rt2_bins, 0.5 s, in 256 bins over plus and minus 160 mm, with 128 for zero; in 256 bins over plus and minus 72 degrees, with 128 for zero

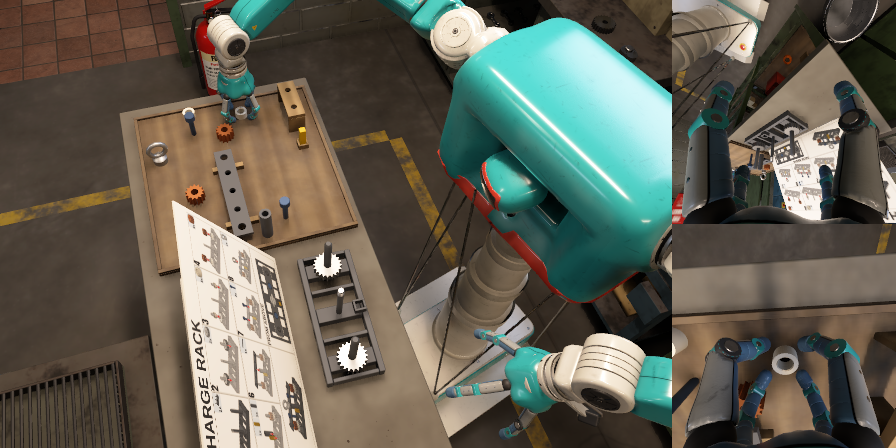R 372 -601 26, 0 0 -100, -45 89 0, 44, tips 0 -28 123, 29 0 123, 0 29 123, -29 0 123. L 351 230 189, 18 -36 -92, 33 90 -28, 126, tips 0 73 123, 73 0 123, 0 -73 123, -73 0 123. Camera 699 290 1005, -31 -43 -85, -85 53 3

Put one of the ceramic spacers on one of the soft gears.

0 128 128 126 128 128 128 183 128 131 128 124 128 128 128 124 128 132 128 128 128 128 128 128 128 128 0 128 128 128 128 128 128 128 128 128 128 128 128
